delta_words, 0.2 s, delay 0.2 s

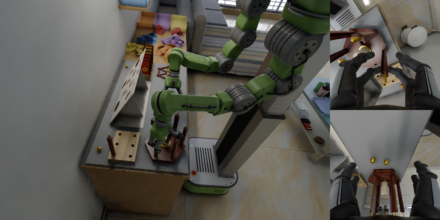R 91 719 720, -3 90 -43, 100 0 -7, 126, tips 19 -74 147, 18 74 147, -18 74 147, -18 -74 147. L 33 670 415, -1 100 -1, -56 -1 -83, 47, tips 18 31 147, 18 -31 146, -18 -13 141, -18 14 142. Base. Camera 1645, 6 74 67, 100 -8 0

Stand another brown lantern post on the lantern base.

R right 0i500500500m500500500r500499500 L down 3 tipaway 0 close 1t500500500i500500500m500482501r500517501 B500500500
